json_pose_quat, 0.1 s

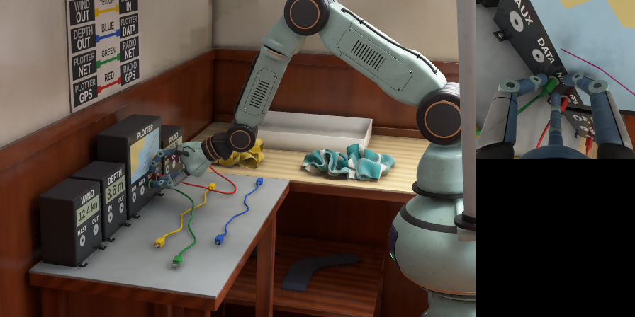R 667 -60 891, 86 5 -52, 31 -85 42, 30, tips 0 -24 147, 19 11 146, -21 12 147. Base. Camera 15 1644 1487, 24 -93 -29, -97 -26 2
{"arm": {"position": [0.667, -0.060, 0.891], "rotation": [0.111, 0.834, 0.248, 0.480], "gripper": 0.030, "thumb": [0.000, -0.024, 0.147], "index": [0.019, 0.011, 0.146], "middle": [-0.021, 0.012, 0.147]}, "base": [0.000, 0.000, 0.000]}

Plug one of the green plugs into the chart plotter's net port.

{"arm": {"position": [0.661, -0.059, 0.905], "rotation": [0.094, 0.823, 0.286, 0.481], "gripper": 0.031, "thumb": [0.000, -0.023, 0.147], "index": [0.022, 0.013, 0.147], "middle": [-0.020, 0.011, 0.146]}}
